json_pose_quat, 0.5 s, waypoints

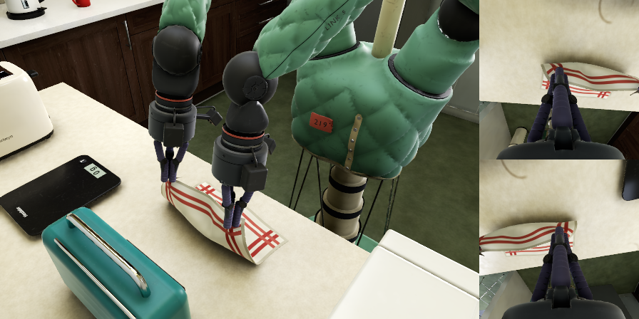R 628 -135 115, 21 -4 -98, 34 -93 11, 4. L 636 35 115, 22 1 -98, 55 -83 11, 4. Camera 943 318 576, -60 -51 -62, -64 76 -1
{"right": {"position": [0.628, -0.135, 0.115], "rotation": [0.037, 0.978, 0.177, 0.102], "gripper": 0.004}, "left": {"position": [0.636, 0.035, 0.115], "rotation": [0.025, 0.950, 0.292, 0.107], "gripper": 0.004}}

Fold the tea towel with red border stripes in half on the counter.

{"right": {"position": [0.598, -0.134, 0.073], "rotation": [0.038, 0.978, 0.177, 0.106], "gripper": 0.006}, "left": {"position": [0.608, 0.036, 0.072], "rotation": [0.027, 0.950, 0.291, 0.111], "gripper": 0.000}}
